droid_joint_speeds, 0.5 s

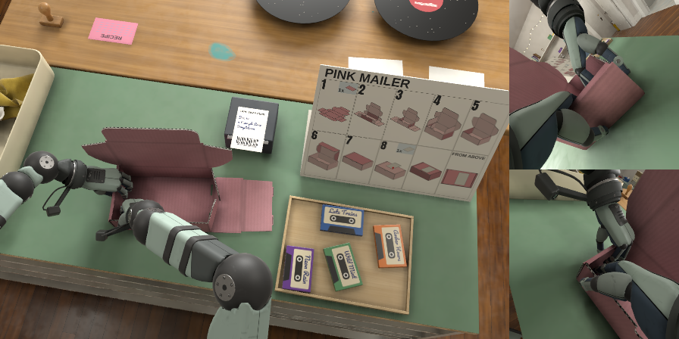R joints 118 11 52 92 32 -12 -10, 516 24 34, -34 25 -91, 92 27 -27, 32, tips 31 45 100, 22 89 104, 3 90 105, -14 84 104. L joints 101 19 45 56 -4 -52 -90, 606 55 18, 1 -23 -97, -5 97 -23, 5, tips 13 -27 104, 18 -44 105, 3 -45 105, -11 -46 103. Torso joints 617. Base. Camera 224 -263 1100, 38 0 -92, 1 -100 1

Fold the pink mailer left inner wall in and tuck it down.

[0.00, 0.00, 0.00, -0.01, 0.00, -0.01, 0.00, 0.78, 0.000, 0.000, 0.000, 0.000, 0.000, 0.000, 0.000, 0.000, 0.000, 0.000, 0.000, 0.000, -0.04, -0.02, 0.00, -0.04, -0.01, -0.01, -0.01, 1.00, -0.001, 0.002, 0.001, 0.000, 0.000, 0.000, 0.000, 0.000, 0.000, 0.000, 0.000, 0.000, 0.000, 0.000, 0.000, 0.000]
